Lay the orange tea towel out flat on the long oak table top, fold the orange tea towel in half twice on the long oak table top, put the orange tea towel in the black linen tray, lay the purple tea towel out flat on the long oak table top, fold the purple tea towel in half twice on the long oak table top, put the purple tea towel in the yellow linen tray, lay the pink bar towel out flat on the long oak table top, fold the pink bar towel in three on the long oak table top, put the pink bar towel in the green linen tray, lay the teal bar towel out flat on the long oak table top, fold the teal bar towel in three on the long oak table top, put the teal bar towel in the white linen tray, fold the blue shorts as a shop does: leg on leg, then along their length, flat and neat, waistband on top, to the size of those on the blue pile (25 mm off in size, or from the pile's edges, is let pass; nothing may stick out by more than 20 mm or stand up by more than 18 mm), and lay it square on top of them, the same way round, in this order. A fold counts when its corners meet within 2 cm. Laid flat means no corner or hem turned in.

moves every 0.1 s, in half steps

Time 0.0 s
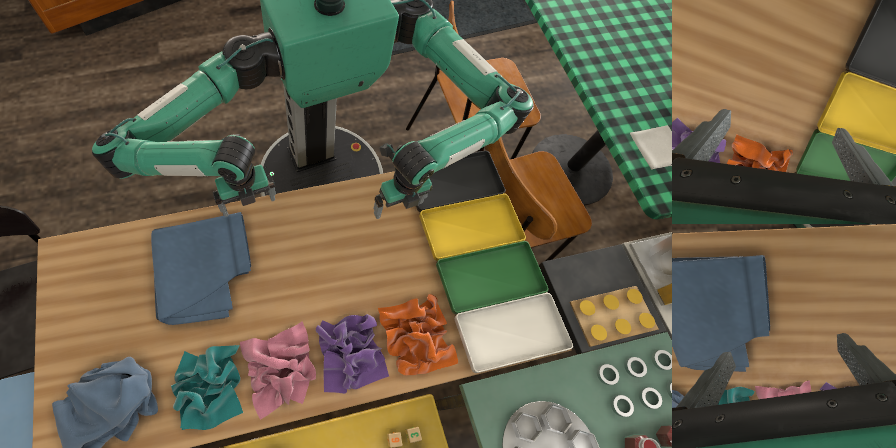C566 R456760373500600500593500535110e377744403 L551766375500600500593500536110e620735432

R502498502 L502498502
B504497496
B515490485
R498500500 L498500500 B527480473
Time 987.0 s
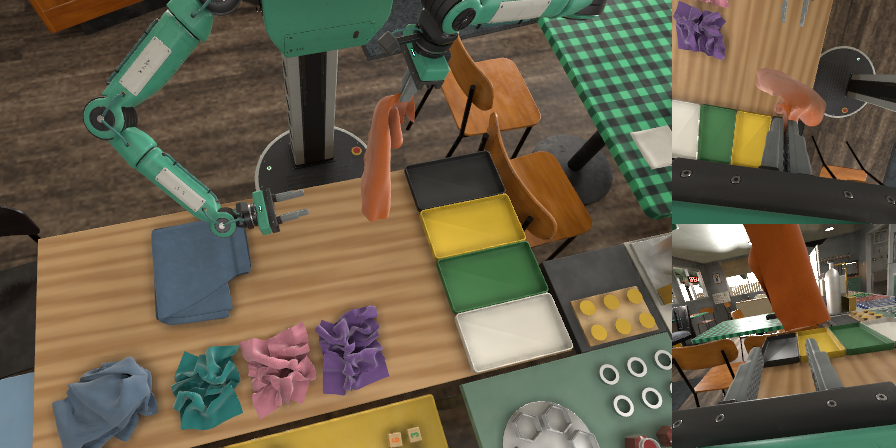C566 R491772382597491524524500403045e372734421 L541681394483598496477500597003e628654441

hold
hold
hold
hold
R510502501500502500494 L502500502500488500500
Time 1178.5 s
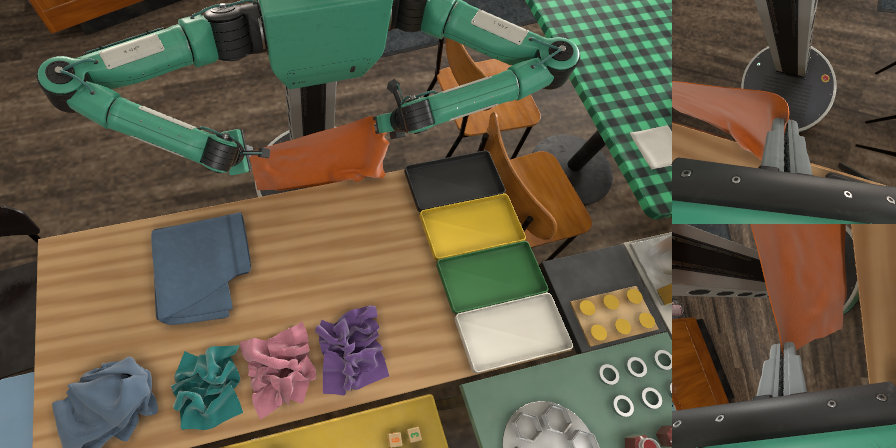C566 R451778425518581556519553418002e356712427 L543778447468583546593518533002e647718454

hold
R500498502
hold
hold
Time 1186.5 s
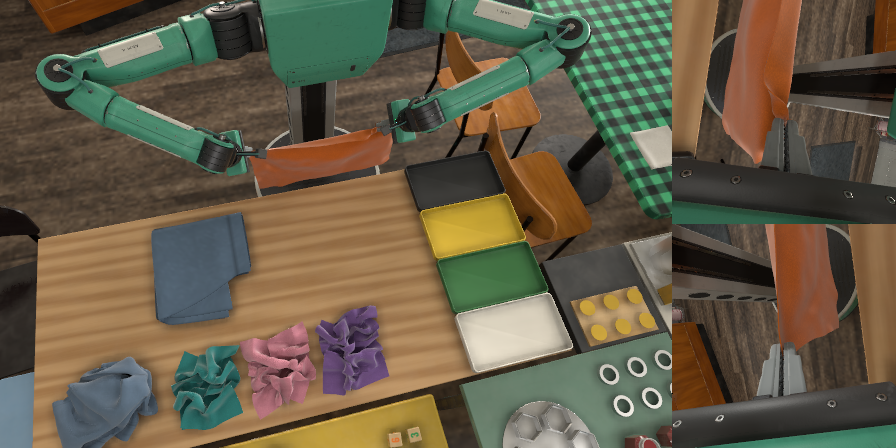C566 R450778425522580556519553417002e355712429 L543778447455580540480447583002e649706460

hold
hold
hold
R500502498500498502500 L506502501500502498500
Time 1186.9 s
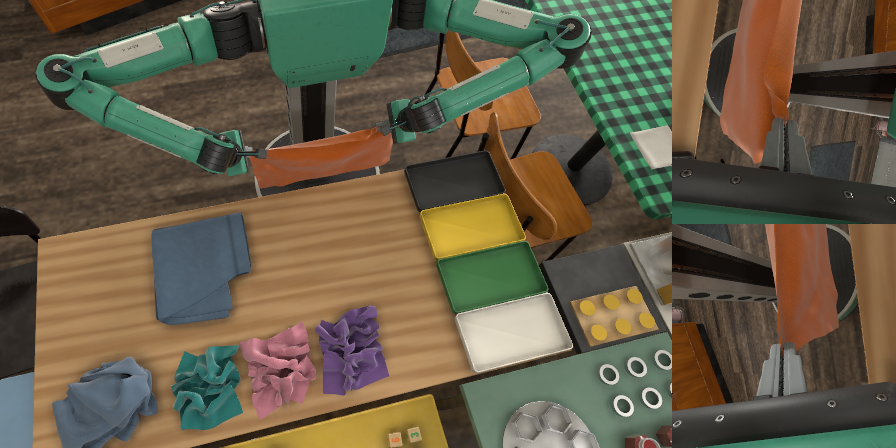C566 R450778425521580556519553417002e355712429 L543778447456580541480447583002e649706460

R500504496499496506500 L512504499501504494500
R499506494499494508500 L514506497503504492500
R499508490499496508500 L515506493503504492500
R502518478499498506500 L514516479501504494500
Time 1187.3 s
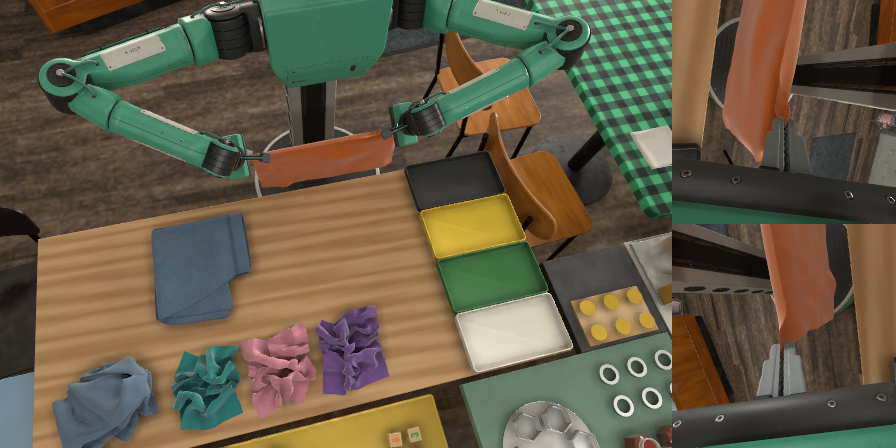C566 R450780422516581556519554418002e357711425 L546780445461581543480447582002e648706459

R508528465 L513526465500502498500
R510534459 L512534457
R510534457 L512536457502500500500
R510534457502500500500 L512536459e486516477
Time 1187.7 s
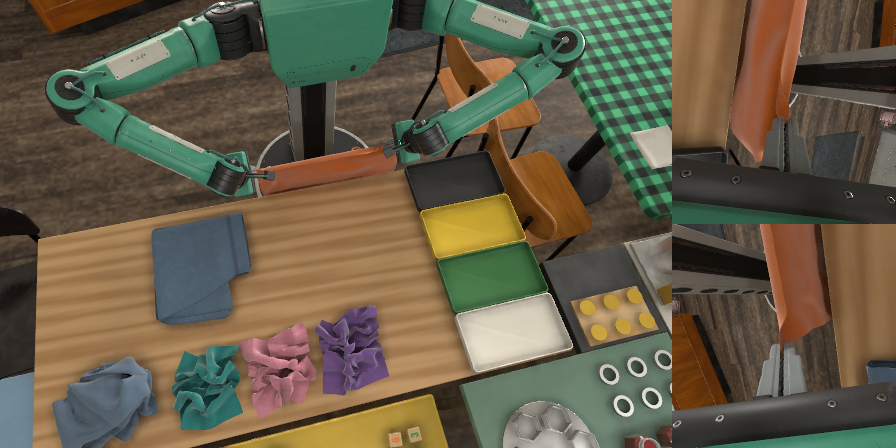C566 R452787413515581557519554418002e363711417 L549787436461581544481446582002e646710455

R510532455 L512532459e486514479
R511530451e534504461 L512528457e486514479
R511528449e536500461 L513526453e486516477
R511526449 L515528451e482516474
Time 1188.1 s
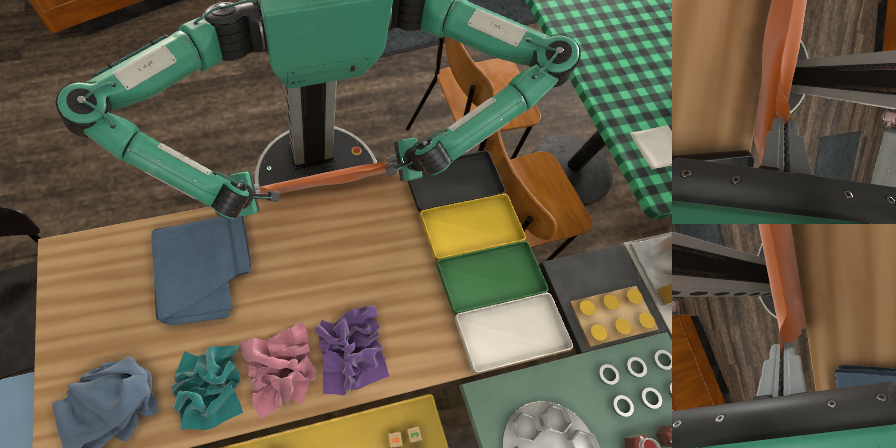C566 R455794402515580558519555419002e369712410 L551793425461581544481446582002e644713450

R509528453 L515530449
R511526451 L513530449
R511526451 L513528451
R511528449 L513530453
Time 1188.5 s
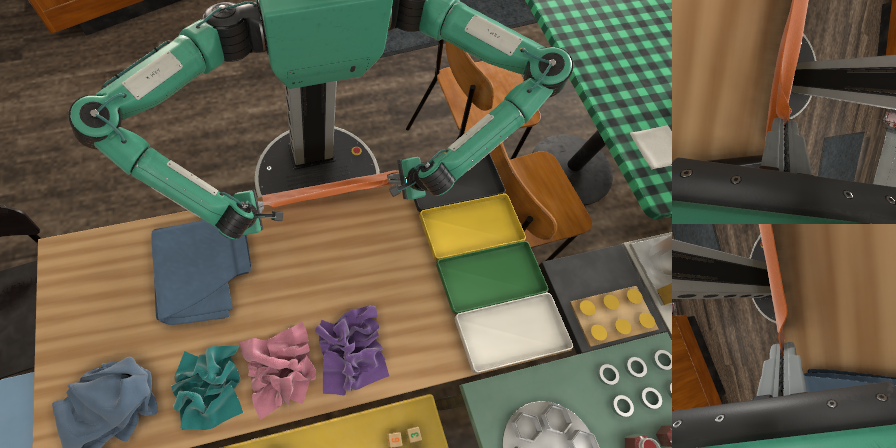C566 R457800392515580558519555419002e376715403 L554800414461581544481446582002e641717446

R509528449e539510468 L515528453
R511524447e541508468 L513524451
R511520445 L513518447
R513518445 L513518445
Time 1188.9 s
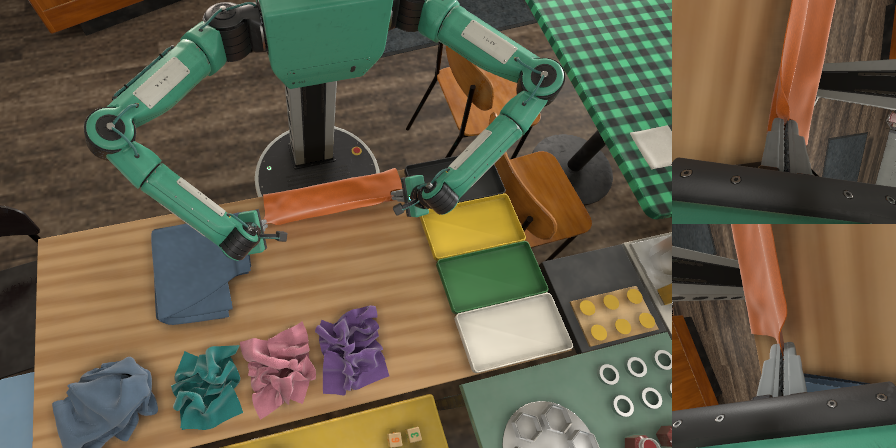C566 R460806380515580558519555419002e383717397 L556805403461581544481446582002e637721441

R513516445 L515520445e471514469
R511516445e547514470 L513522445
R511518447 L513520445
R511518447 L515518445
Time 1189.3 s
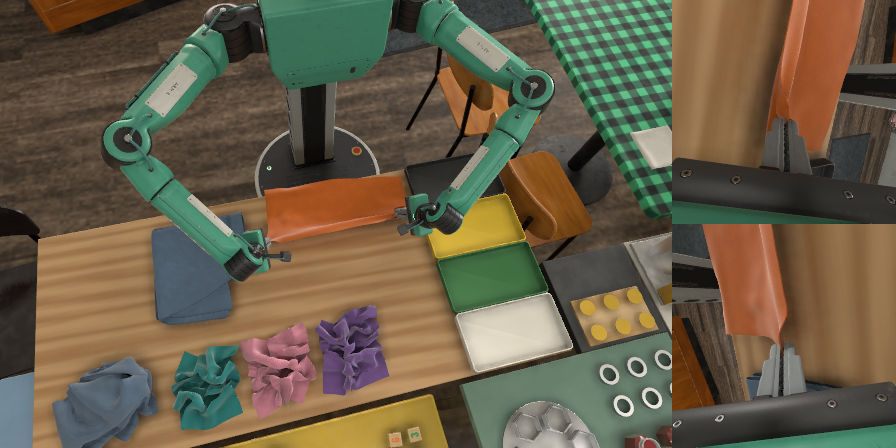C566 R463810368515580558519555419002e392720392 L559810391461581544481446582002e631724435

R511520449 L517520447
R511516451 L517516449
R508516457 L516516455
R510516457 L514514455
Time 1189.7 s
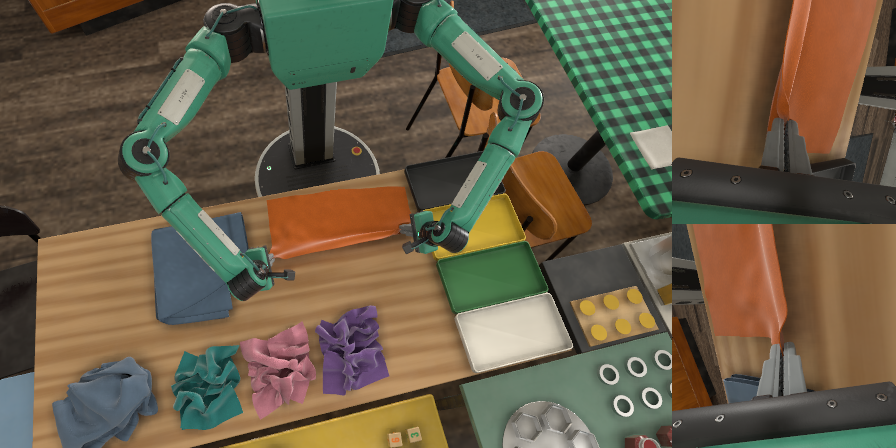C566 R465814357515580558519555419002e400724387 L562814380461581544481446582002e625728430

R510516459 L512514457
R510514459 L512514457
R510516459 L514516459
R507512467 L511514467
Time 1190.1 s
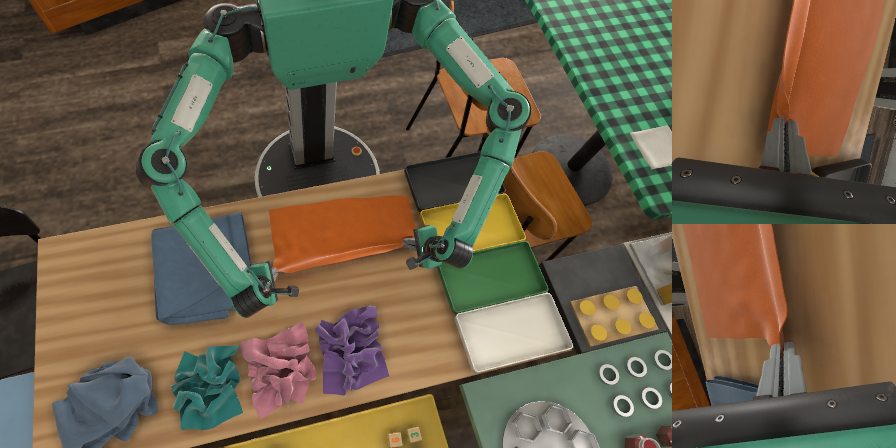C566 R467817348515580558519555419002e409729384 L564817370461581544481446582002e618733426

R505510474 L509512475
R504508478 L508508479
R504508480 L506508480
R504510480e543516492 L506508480
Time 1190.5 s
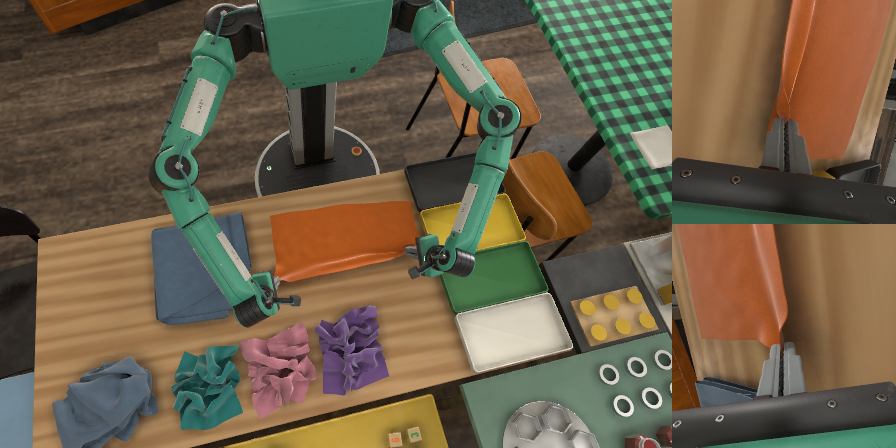C566 R469820343515580558519555418002e415733383 L565820365461581544481446582002e613736423

R504508480 L506508482
R501504488 L505506490
hold
hold
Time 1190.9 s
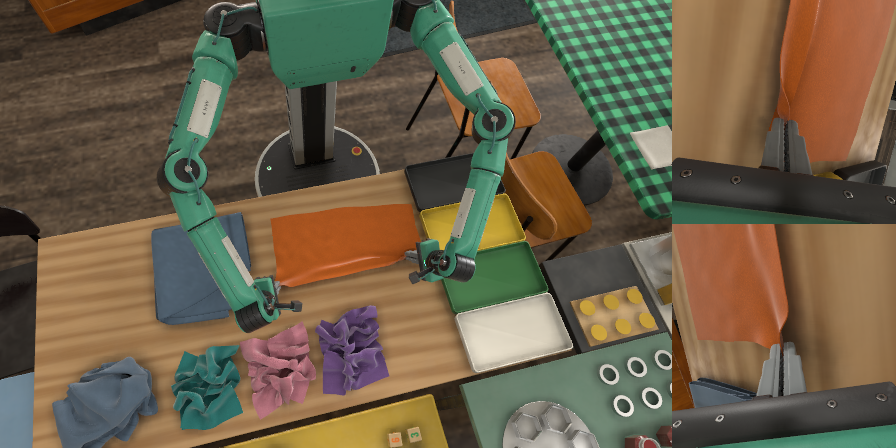C566 R469821340515580558519555419002e420734382 L566821363461581544481446582002e610738422

hold
R498496502500500502514 L502498502500500500516
R498496502500500502512
hold
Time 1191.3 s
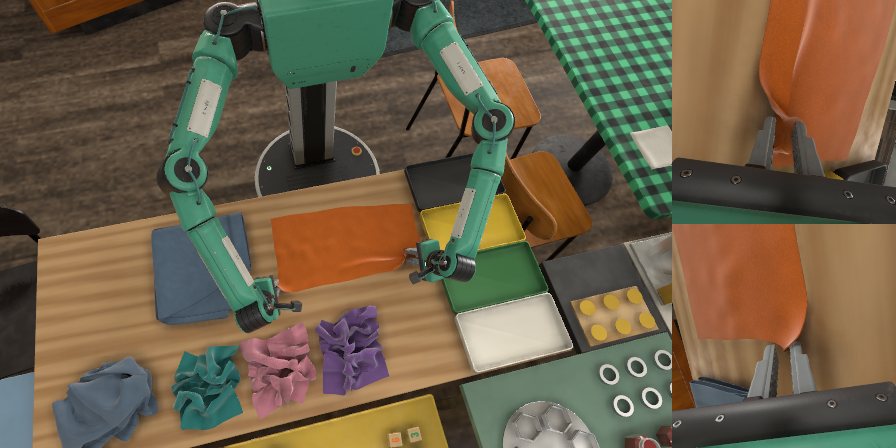C566 R469821340515580558518555418014e420734382 L566821363461581544481446582018e610738422

L502496504
hold
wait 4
R502498504
L500498502
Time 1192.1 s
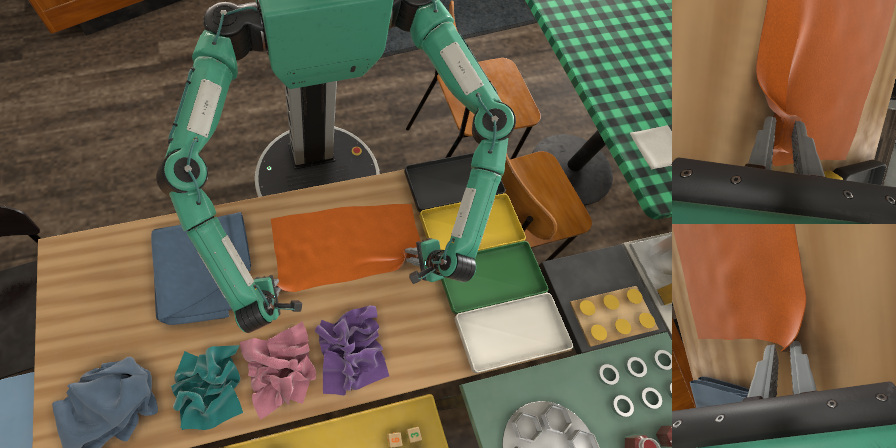C566 R469821340515580558518555418014e420734382 L566821363461581544481446582018e610737422

R500498504
hold
hold
hold
R502496496 L503496494
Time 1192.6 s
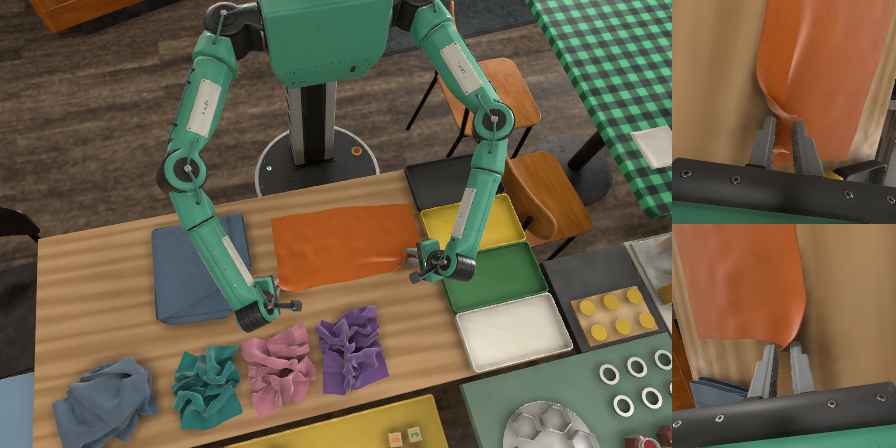C566 R469821340515581557518555418014e420734382 L566821363461581544481446582018e610738422

R505494488 L503494486
R506494484 L502494484
R504496482 L504496484
R506496484 L503496486
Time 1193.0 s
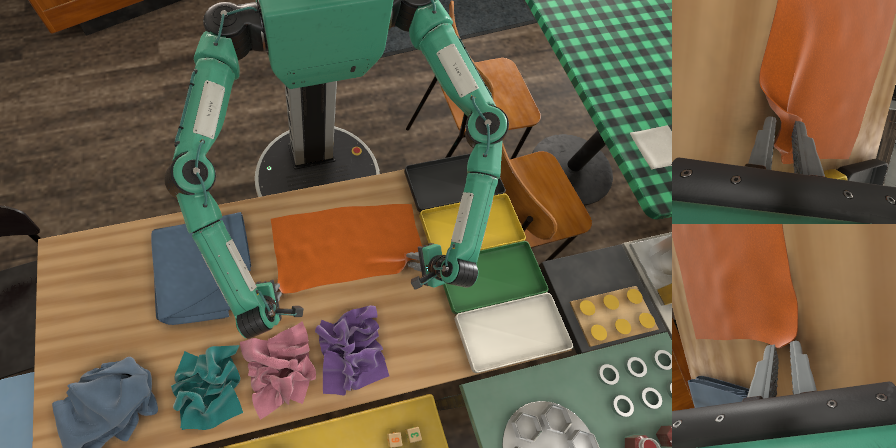C566 R470820336515580558518555418014e424736381 L567820359461581544481446582018e606739420

R506492484 L504492484
R506486478496498500500 L506486478498500498500
R507480471494500497500 L509480473494500497500
R509476469492500497500 L507476469492500499500
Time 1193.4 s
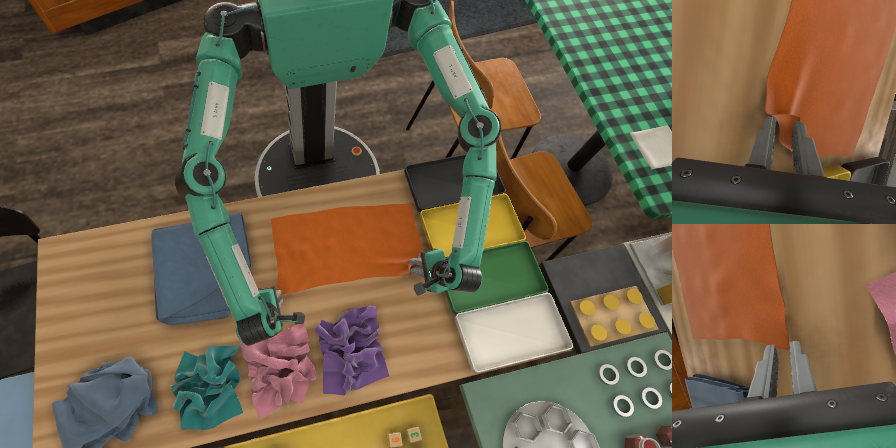C566 R471817330516582556519553417014e430737381 L568817353462582542480448583018e601739417

R507476471492500499500 L507476471492500499500
R506482484 L504484484
R502492498
hold
hold
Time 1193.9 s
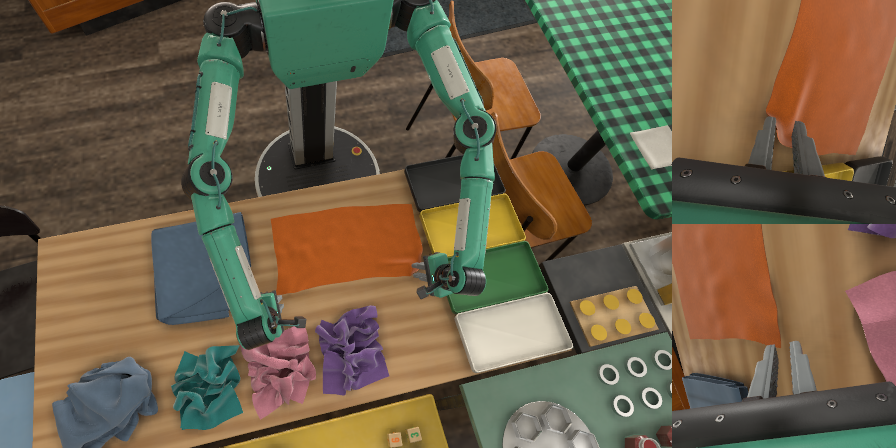C566 R472815327516583553519550416014e434736380 L569815349462583540480450584018e597738416

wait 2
L499496506
hold
R499496506
L499498506
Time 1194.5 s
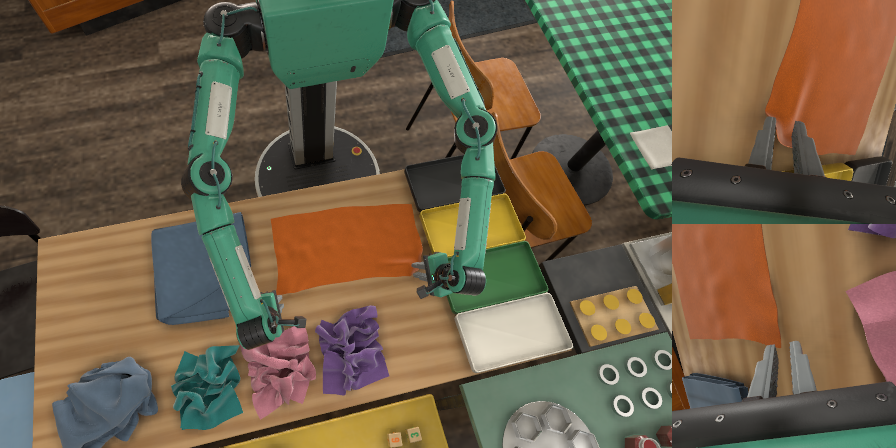C566 R472815327516583553519550416014e433736380 L569815349462583540480450584018e598738416

hold
R499496506498500500536 L499496506498500500532
R498486516490500497500 L498486516492500497500
R497474530484500496500 L497472530484500494500
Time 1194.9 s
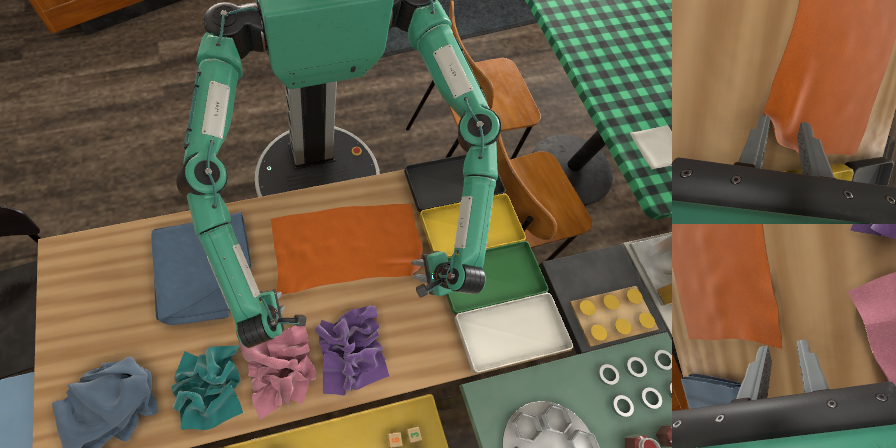C566 R472815328516584551520548414039e428733380 L569814350463584538480452585042e602736418

R496462540480500496500 L494464540478500494500e581442532
R500458542477500494500 L490462541476500496500e573442537
R500458540475500493500 L490462539476500496500
R500460540475500493500 L488458537474500495500
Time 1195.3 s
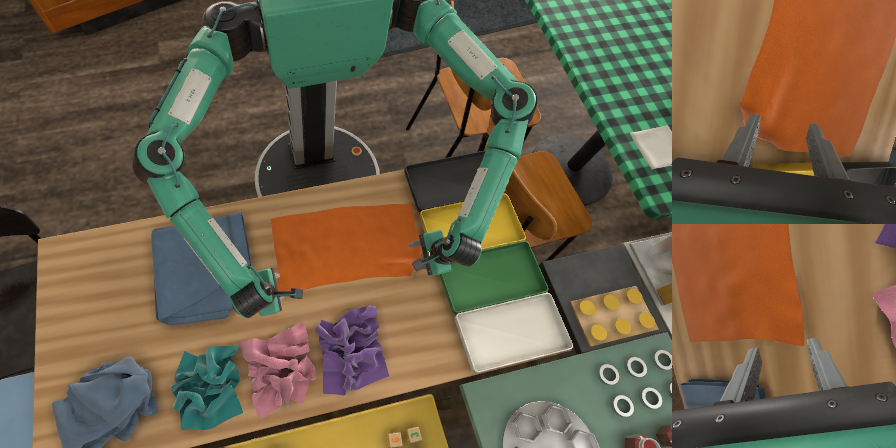C566 R472806336519591536521532408050e408720384 L567806358466591523478468592050e620722426

R498460540477500494500e435456528 L488458537474500495500
R498458542477500494500e443456529 L490456537476500496500
R499466532480500494500 L493464529482500496500
R500482518 L496482516
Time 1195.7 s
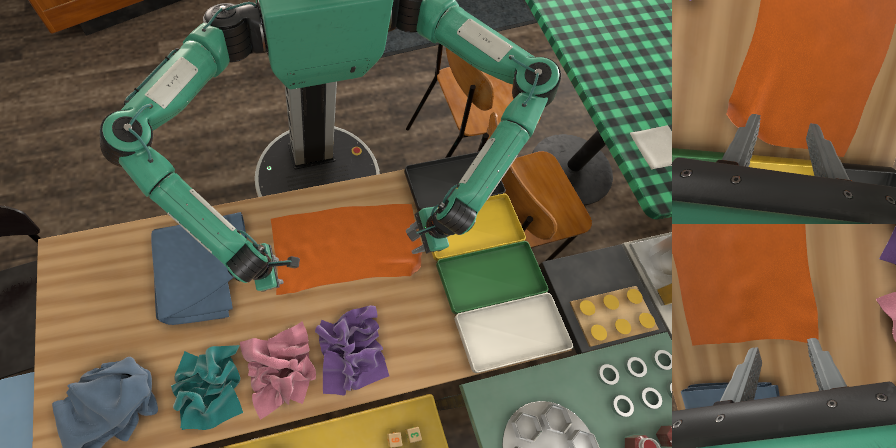C566 R471799344523595520523514404050e394711391 L565798366470595507477486596050e630713435

L500496504
L500502500500500500500
hold
hold
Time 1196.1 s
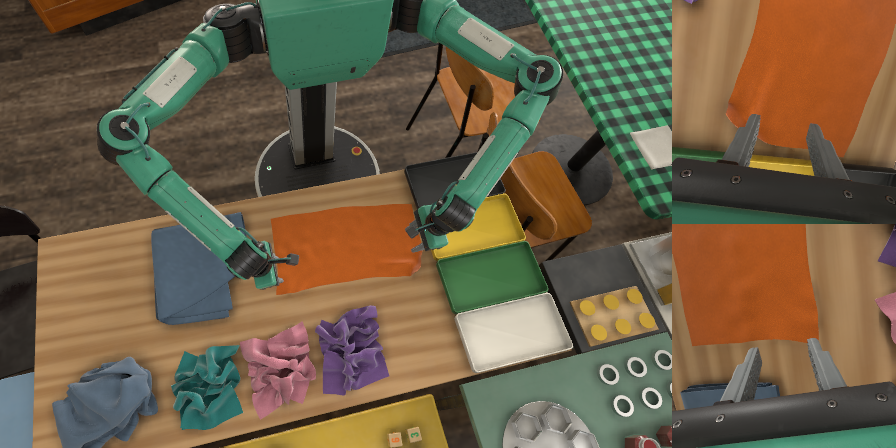C566 R472799344523595519523514404050e394711391 L564798366470595506477487596050e630712435

R514496497498486500500 L486498523500486500500e500486502
R531500487498474500500 L468502541498472498500e503476506
R542502484498468500500 L463502547498468498500e505474509
R542502486496468498500 L465502547498468498500
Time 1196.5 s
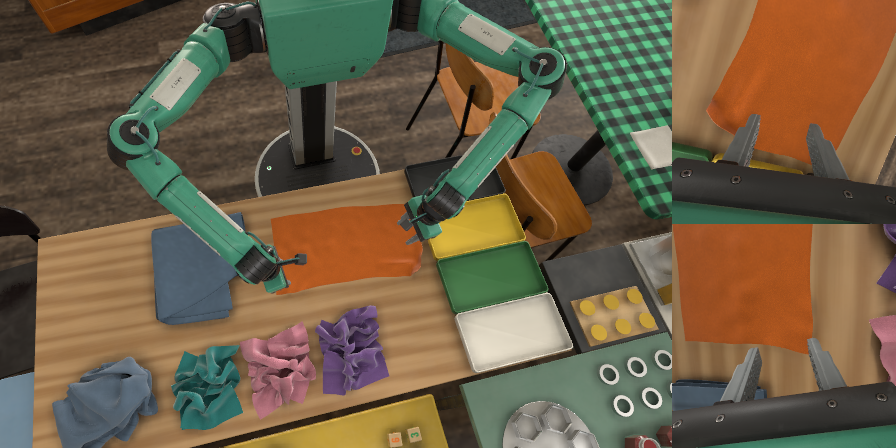C566 R477799341520595522537513408050e401712388 L559798372471596501462488592050e631707437

R541500488496468498500 L465502547498468498500
R539500488496468500500 L463502551498468498500
R542502486496466500500 L463500549498468498500
R542502486496466500500 L463502549498468498500e488484495
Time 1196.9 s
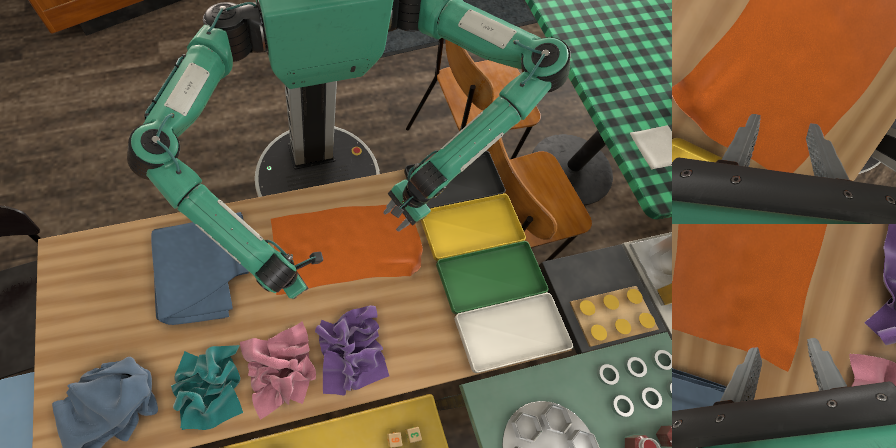C566 R486799338516596524559510420050e411714384 L551799382473596492441490580050e630701437

R542502486496468498500 L461502548498468498500e493498493
R540504486496468498500 L461502546498468498500e487498489
R540502486496468500500 L461502546498466498500e478490482
R537502490496468500500 L462504542498466498500
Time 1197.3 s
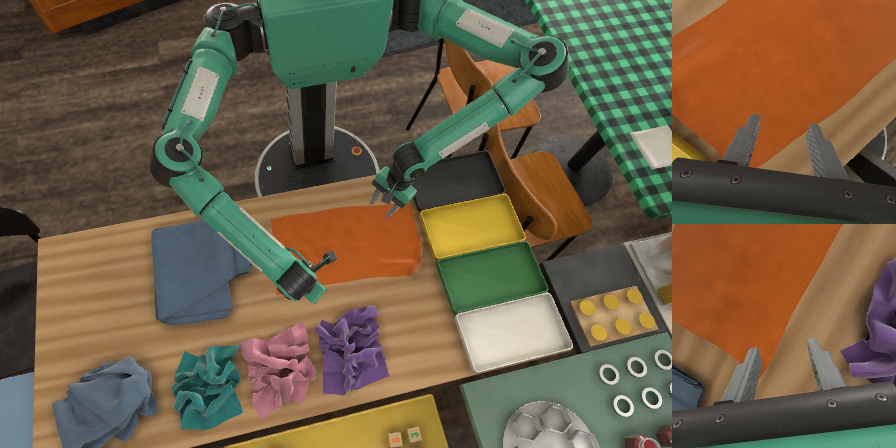C566 R494801335511596525577508436050e423717381 L543800392478596485423492564050e627698435

R536506504498468498500 L463510529498468498500
R536516518498468498500 L462520514498468498500
R538520524498468498500 L463522508498468496500
R540522526498470496500 L463520508500468496500
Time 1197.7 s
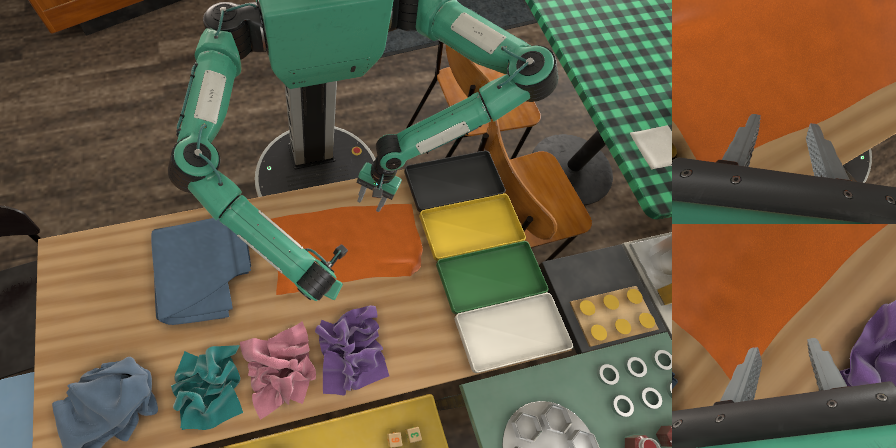C566 R503803337506596526590506457050e431720379 L535803396484596479410495544050e620701428

R537522528498470496500 L463518510500468498500
R537520528498468496500 L461518508498468498500e453524465
R537518528498468498500 L463520510498468498500e449522467
R537518528498468498500 L463518510498468496500
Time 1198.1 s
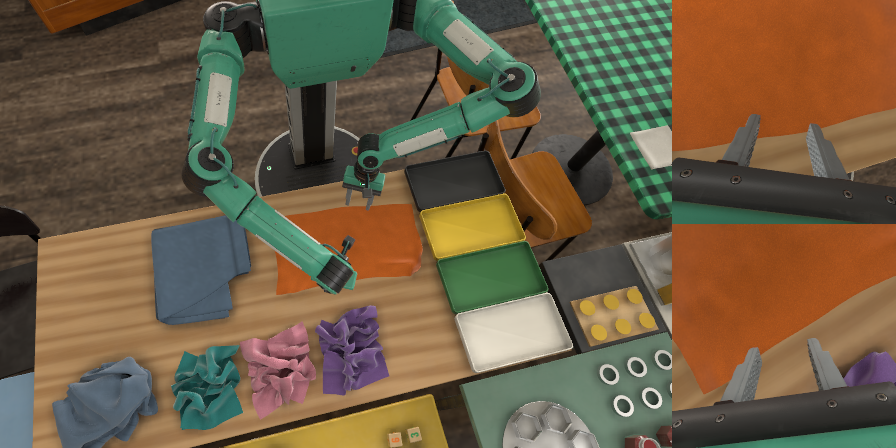C566 R511808342502596526598503479050e438723379 L527808397492597476402497521050e610705421

R537520528500468496500 L465520511498468496500
R538518526500470496500 L465518509498468498500
R538520526498470498500e546514503 L465520511500468498500
R536518524498470498500e546512503 L467518511500472498500
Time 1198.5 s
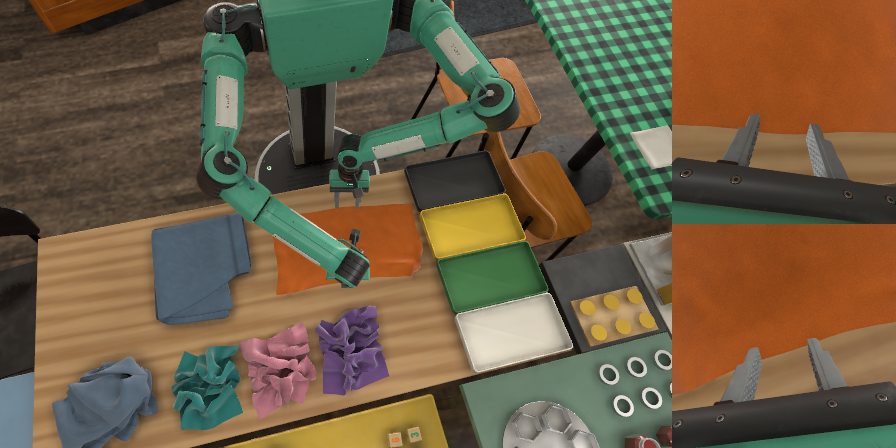C566 R519813347498597526600501502050e446726379 L520812399500597474400499497050e599712416

R524510516500480498500 L479510508498482498500
hold
L500498502
L500500502
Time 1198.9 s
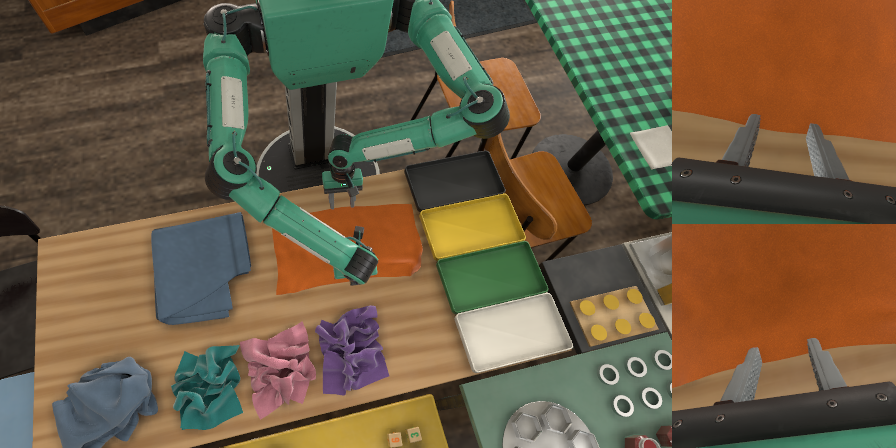C566 R522815349497596526599500511050e449727379 L517814400503596474401500489050e596714414

hold
hold
R498500500 L500498500
L500500498
hold
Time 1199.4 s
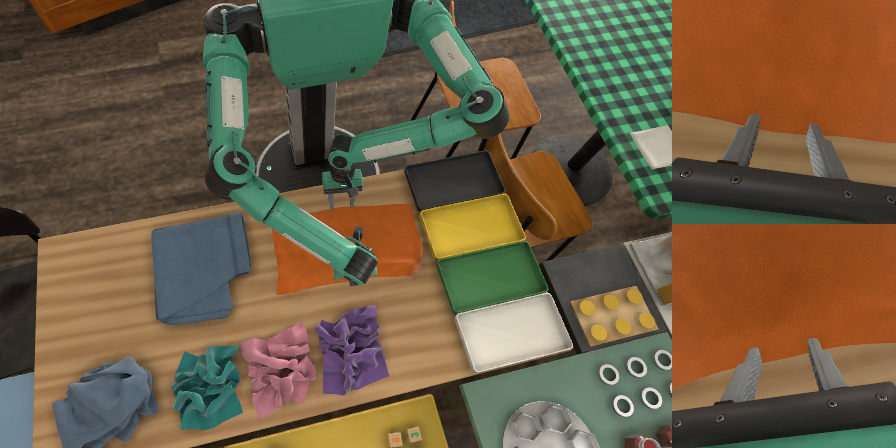C566 R522815349497596526599500511050e449727379 L517814400503596474401500489050e595715414

hold
hold
R500508502 L500508502
R502518502 L500518504
R502524502 L502524502
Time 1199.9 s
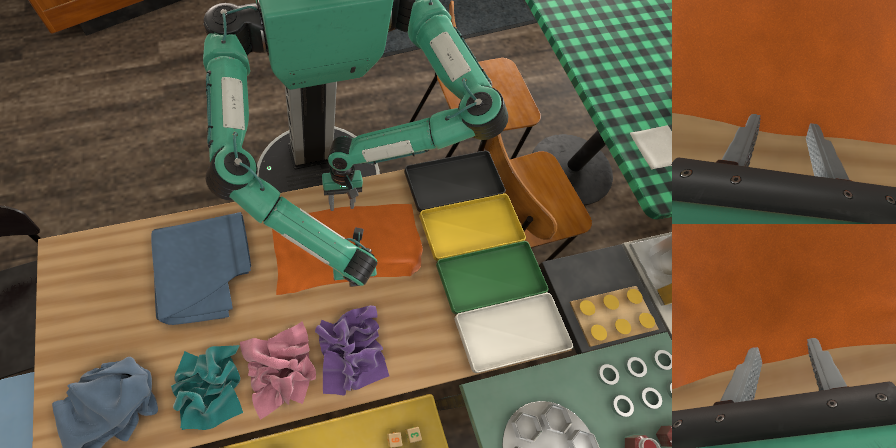C566 R522817349497596526599500511050e450729379 L517816400503596474401500489050e595716414

R502524502 L502524502e496514498
R500524504 L500522504
R500522504 L500520504
R500522504 L500522504
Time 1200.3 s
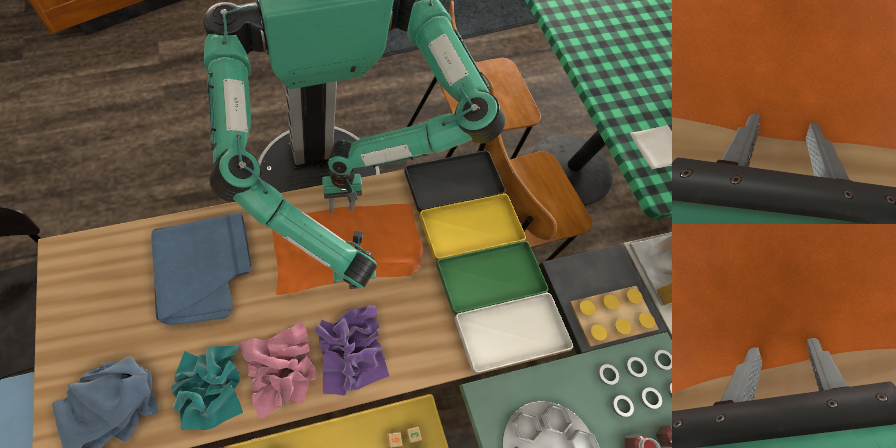C566 R522822349497596526599500511050e451732380 L517821400503596474401500489050e594720413

R500520504 L500522502
R500512502 L500514502
hold
hold
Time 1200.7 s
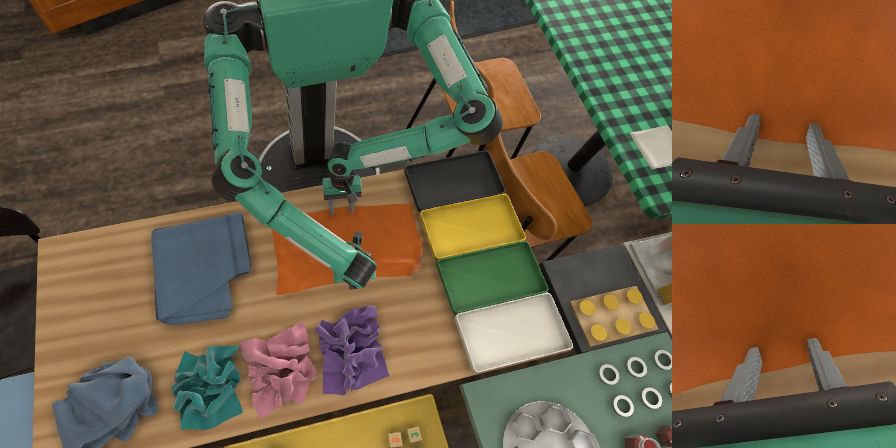C566 R522824349497597526599500511050e452733380 L517824400503596473401500489050e594722413

hold
R498510502500500500497 L500504500502500500497
hold
R498510504500500500497 L500504500500500500497
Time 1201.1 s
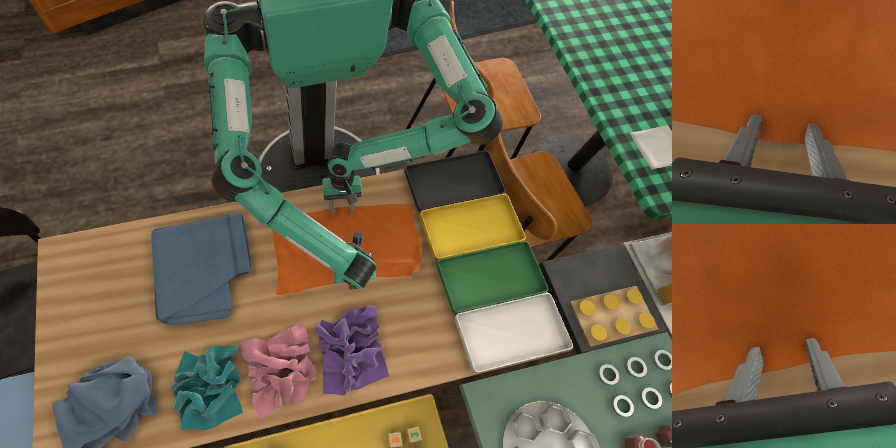C566 R522824349497597526599500511045e452733380 L517824400503597474401500489045e594722413

hold
R498510504500500500497 L502504500500500500497
hold
R498510504500500500497 L502504502500500500497
